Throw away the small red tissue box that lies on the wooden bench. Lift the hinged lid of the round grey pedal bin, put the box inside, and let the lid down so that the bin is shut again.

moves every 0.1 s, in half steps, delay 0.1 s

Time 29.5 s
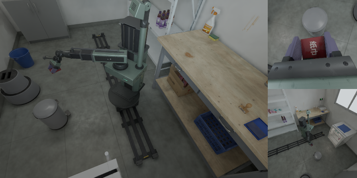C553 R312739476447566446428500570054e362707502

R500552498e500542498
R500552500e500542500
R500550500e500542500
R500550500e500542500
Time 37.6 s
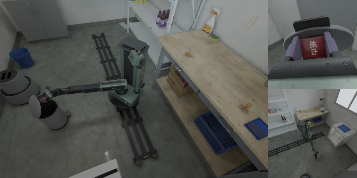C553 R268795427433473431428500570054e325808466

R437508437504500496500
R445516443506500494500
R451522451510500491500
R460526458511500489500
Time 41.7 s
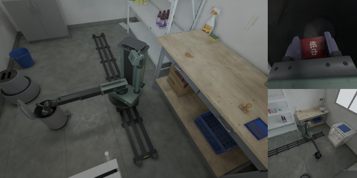C553 R266852424455589500501500600054e311808433

R511518515500500470500
R507516522500502472500
R503512522501504478500
R501506512501504488500
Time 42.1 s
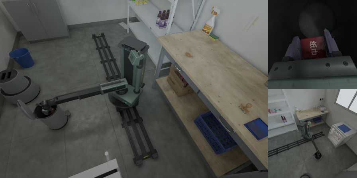C553 R268855427473596500501500600054e304808436

hold
R500500500500500500500
hold
R500500500500500500518
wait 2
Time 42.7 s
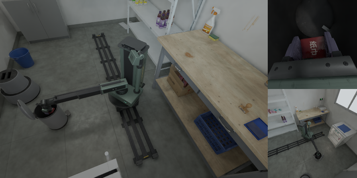C553 R268855428476597501502499600054e303808436

hold
hold
hold
hold
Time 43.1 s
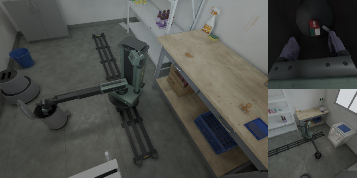C553 R268855428476597501502499600072e303808436

hold
hold
R492494492497498516522
R483484487496496532500
R483478485496496536500
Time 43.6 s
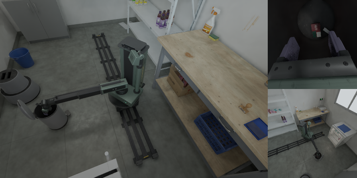C553 R266854427465594499501501600072e307808436

R483474487498496536500
R487468489500496538500
R491464488500496538500
R495462486500496538500
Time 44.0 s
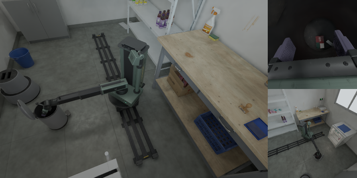C553 R263847423438579497497502600094e315808435

R499458484502496536500
R505456484502494538500
R509452483502494538500
R515450481500494538500
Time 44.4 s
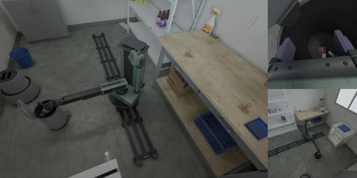C553 R265837420419559495493499600094e325808433

R521446479496494536500
R529446476494492536500
R531444472494492536500
R530446466498496534500
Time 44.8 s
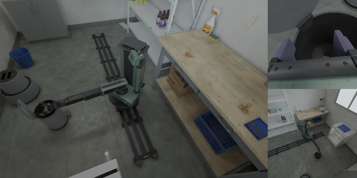C553 R270827415408538489488500599094e337808432

R526452459500500530500
R517458451499502526500
R509460443499504526500
R505458438497506526500
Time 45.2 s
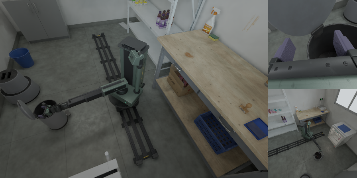C553 R274818405402519490489498599094e343808422

R500456434497506526500
R484456431497506524500
R464464436495508520500
R445478451497508512500
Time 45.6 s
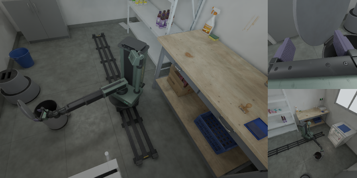C553 R271810390400502495495500600094e340809407

R438490471500508504500
R459496488
hold
R500500500
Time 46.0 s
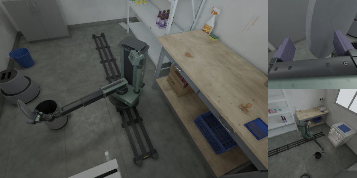C553 R262808386400501498498499600094e331808401

R500500500
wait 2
R487500521
R478500543
R499500550
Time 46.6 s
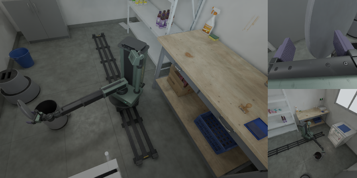C553 R259808391400500498498499600094e329808405

R529500547
R546500542
R552500535500498500500
R558500531500490500500
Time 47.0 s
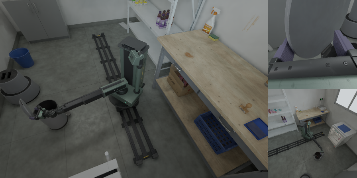C553 R268808400400500498498499600094e338808414

R564500529500484500500
R559500523500478500500
R551500519500472500500
R547500525500468500500
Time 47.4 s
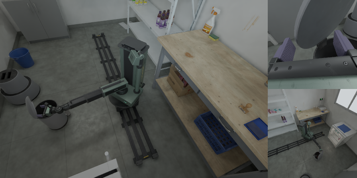C553 R280808405401500484484499599094e350808427

R544502536500466500500
R539500548500466500500
R531500562498466500500
R524500575500464500500
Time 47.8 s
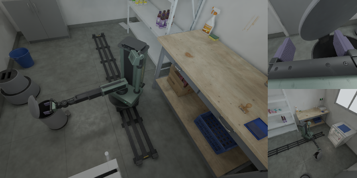C553 R290808416410500457457500590094e357808447

R518504581502464498500
R518514573506470492500
R519530561511478485500
R517544547517486479500
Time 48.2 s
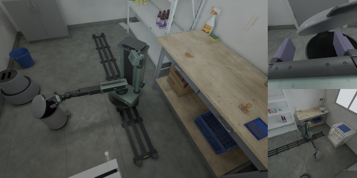C553 R294810430421505439439499579094e357808468

R512554537519492475500
R512556529521496475500
R513558521523496475500
R513556519523496475500
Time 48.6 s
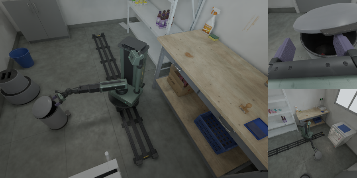C553 R297822438427528437434500575094e357808474

R511554519521498475500
R509550518521500477500
R511544517521500479500
R509538514519500481500
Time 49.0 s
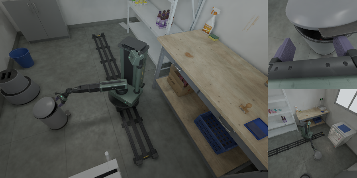C553 R301834443436552443433500574094e356808475

R507534510517502481500
R506530506515500483500
R504526504513500485500
R502522502511500485500
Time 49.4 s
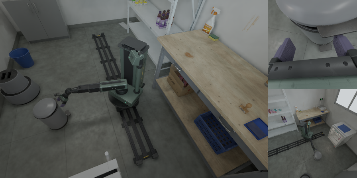C553 R302840444442564449434500575094e354808474

R502520500511498487500
R502518500511498489500
R502514502509500489500
R502514504509500489500
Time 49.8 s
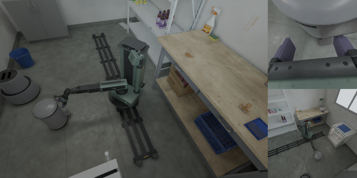C553 R303844445449573455434500575094e352808472

R504514504508498492500
R502510502506498496500
hold
hold
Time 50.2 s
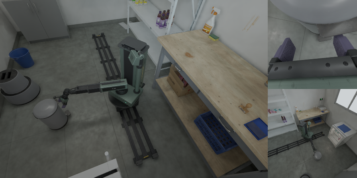C553 R303846446453578458433499575094e350808471

hold
R523500517
R546498534
R556494541496500502500
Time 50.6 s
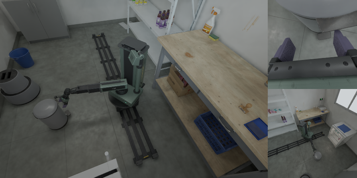C553 R308846449453578459433499575094e355808475

R556488541492500506500
R556480539489500513500
R548476533487500517500
R527484519491500511500
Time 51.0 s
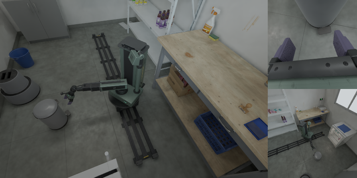C553 R320842458446570453433499575094e371808485

R508494506
hold
hold
hold
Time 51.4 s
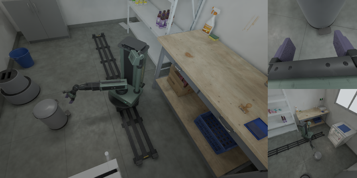C553 R321841458445568451433500575094e372808486

hold
hold
hold
hold
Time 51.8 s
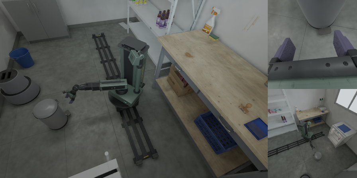C553 R321841458445568451433500575094e372808486

hold
hold
hold
hold
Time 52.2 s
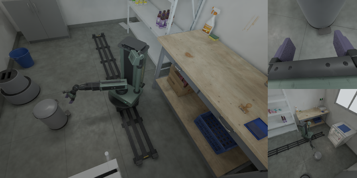C553 R321841458445568451433500575094e372808486

done
